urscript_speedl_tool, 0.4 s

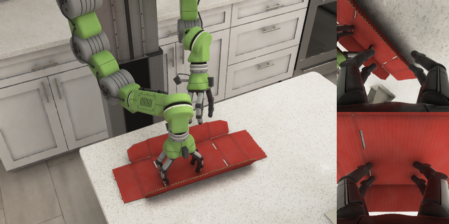R 9 905 793, 1 100 -1, 92 -1 39, 90, tips 19 -53 147, 18 53 147, -18 53 146, -18 -53 147. L 82 835 971, 2 88 -47, 42 42 81, 79, tips 18 48 147, 18 -48 147, -18 -48 147, -18 48 146. Base. Camera 923, -2 64 77, 100 3 0

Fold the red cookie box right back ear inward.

speedl(in_tool([0.000, 0.000, 0.000, 0.00, 0.00, 0.00]), a=5) # right
rq_move(67) # right
set_thumb([0.000, 0.000, 0.000]) # right
set_index([0.000, 0.003, 0.000]) # right
set_middle([0.000, 0.000, 0.000]) # right
set_ring([0.000, 0.000, 0.000]) # right
speedl(in_tool([-0.032, 0.084, -0.020, -0.25, 0.25, 0.65]), a=5) # left
rq_move(95) # left
set_thumb([0.000, 0.000, 0.000]) # left
set_index([0.000, 0.000, 0.000]) # left
set_middle([0.000, 0.000, 0.000]) # left
set_ring([0.000, 0.000, 0.000]) # left
set_base([0.000, 0.000, 0.000])
